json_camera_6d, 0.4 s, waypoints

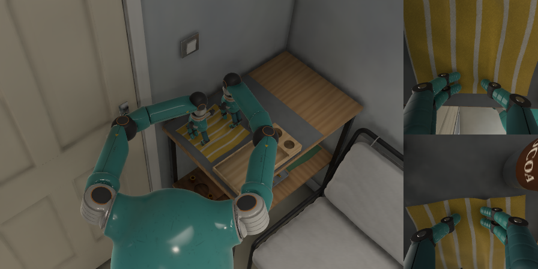R 117 -61 2066, -1 62 79, 62 62 -48, 35, tips 0 -27 145, 12 25 146, -12 25 146. L -14 18 2003, 0 61 79, 63 62 -48, 35, tips 0 27 145, 12 -26 146, -12 -25 146. Base. Camera 1604, 1 -62 -79
{"right": {"position": [0.117, -0.061, 2.066], "rotation": [0.781, -0.489, 0.389, 0.625, 0.618, -0.477], "gripper": 0.035, "thumb": [0.000, -0.027, 0.145], "index": [0.012, 0.025, 0.146], "middle": [-0.012, 0.025, 0.146]}, "left": {"position": [-0.014, 0.018, 2.003], "rotation": [0.779, -0.493, 0.387, 0.626, 0.618, -0.475], "gripper": 0.035, "thumb": [0.000, 0.027, 0.145], "index": [0.012, -0.026, 0.146], "middle": [-0.012, -0.025, 0.146]}, "base": [0.000, 0.000, 0.000]}

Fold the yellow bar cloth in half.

{"right": {"position": [0.118, -0.059, 2.068], "rotation": [0.781, -0.488, 0.390, 0.625, 0.616, -0.480], "gripper": 0.010, "thumb": [0.000, -0.009, 0.140], "index": [0.012, 0.013, 0.143], "middle": [-0.012, 0.012, 0.143]}, "left": {"position": [-0.015, 0.018, 2.005], "rotation": [0.779, -0.493, 0.388, 0.627, 0.618, -0.475], "gripper": 0.003, "thumb": [0.000, 0.005, 0.137], "index": [0.012, -0.010, 0.141], "middle": [-0.012, -0.008, 0.141]}, "base": [0.000, 0.000, 0.000]}
